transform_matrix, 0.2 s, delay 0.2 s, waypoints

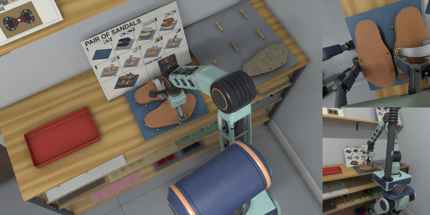R 408 31 57, -1 0 -100, 100 -4 -1, 116. Base. Camera -124 277 1428, 38 -13 -92, -44 -90 -5
matrix: 0.038 0.999 -0.007 0.408 0.999 -0.038 0.000 0.031 0.000 -0.007 -1.000 0.057; gripper: 0.116
base: 0.000 0.000 0.000

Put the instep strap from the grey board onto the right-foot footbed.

matrix: 0.038 0.999 -0.001 0.406 0.999 -0.038 0.002 0.031 0.002 -0.001 -1.000 0.071
base: 0.000 0.000 0.001
